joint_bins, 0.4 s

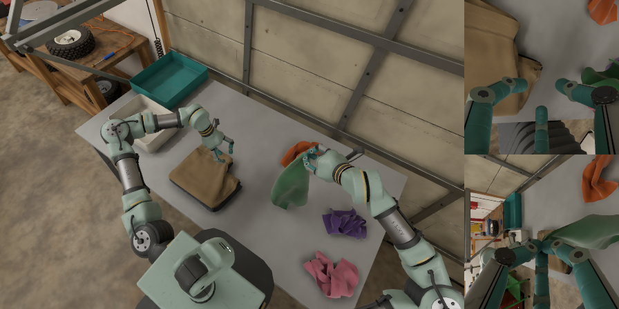R joints 116 41 -80 107 -97 66 11, 521 -40 1269, 47 67 -58, -47 -37 -80, 1, tips 0 -7 148, 6 5 147, -9 5 149. L joints 122 63 -121 105 -84 75 -22, 486 290 1024, 15 -40 -91, 79 -50 35, 42, tips 0 29 146, 25 -15 147, -25 -15 147. Torso joints 348. Base. Camera 1 -114 1959, 45 33 -83, 59 -81 0

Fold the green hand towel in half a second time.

114 128 142 102 168 138 56 0 128 128 128 128 128 128 128 128 128 128 128 128 128 128 128 128 76 128 128 128 128 128 128 128 128 128 128 128 128 128
